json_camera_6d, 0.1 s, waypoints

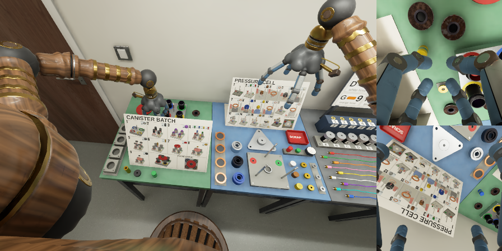R 424 -166 705, 0 57 82, -95 -25 18, 195, tips 0 -110 179, 109 0 179, 0 109 179, -109 0 179. L -183 -50 971, 0 56 83, -42 -75 51, 40, tips 0 30 179, 29 0 179, 0 -30 179, -30 0 179. Base. Camera 1720, 0 -57 -82
{"right": {"position": [0.424, -0.166, 0.705], "rotation": [-0.308, 0.780, -0.545, -0.951, -0.252, 0.177], "gripper": 0.195, "thumb": [0.000, -0.110, 0.179], "index": [0.109, 0.000, 0.179], "middle": [0.000, 0.109, 0.179], "ring": [-0.109, 0.000, 0.179]}, "left": {"position": [-0.183, -0.050, 0.971], "rotation": [-0.906, 0.350, -0.240, -0.424, -0.747, 0.511], "gripper": 0.040, "thumb": [0.000, 0.030, 0.179], "index": [0.029, 0.000, 0.179], "middle": [0.000, -0.030, 0.179], "ring": [-0.030, 0.000, 0.179]}, "base": [0.000, 0.000, 0.000]}

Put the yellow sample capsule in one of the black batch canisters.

{"right": {"position": [0.425, -0.166, 0.705], "rotation": [-0.308, 0.781, -0.544, -0.951, -0.252, 0.177], "gripper": 0.195, "thumb": [0.000, -0.110, 0.179], "index": [0.109, 0.000, 0.179], "middle": [0.000, 0.109, 0.179], "ring": [-0.109, 0.000, 0.179]}, "left": {"position": [-0.204, -0.008, 0.975], "rotation": [-0.836, 0.449, -0.316, -0.549, -0.683, 0.482], "gripper": 0.040, "thumb": [0.000, 0.030, 0.179], "index": [0.029, 0.000, 0.179], "middle": [0.000, -0.030, 0.179], "ring": [-0.030, 0.000, 0.178]}, "base": [0.000, 0.000, 0.000]}
